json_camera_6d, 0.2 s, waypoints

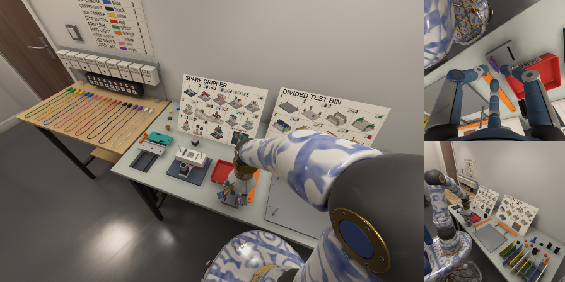R 98 197 632, 1 67 74, -16 -73 66, 25, tips 0 -21 147, 17 10 147, -18 10 146. Base. Camera 1477, 0 -67 -75
{"arm": {"position": [0.098, 0.197, 0.632], "rotation": [-0.987, 0.124, -0.102, -0.160, -0.733, 0.661], "gripper": 0.025, "thumb": [0.000, -0.021, 0.147], "index": [0.017, 0.010, 0.147], "middle": [-0.018, 0.010, 0.146]}, "base": [0.000, 0.000, 0.000]}

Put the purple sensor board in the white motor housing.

{"arm": {"position": [0.101, 0.202, 0.634], "rotation": [-0.986, 0.132, -0.103, -0.167, -0.734, 0.658], "gripper": 0.024, "thumb": [0.000, -0.021, 0.147], "index": [0.017, 0.010, 0.147], "middle": [-0.017, 0.010, 0.147]}, "base": [0.000, 0.000, 0.000]}
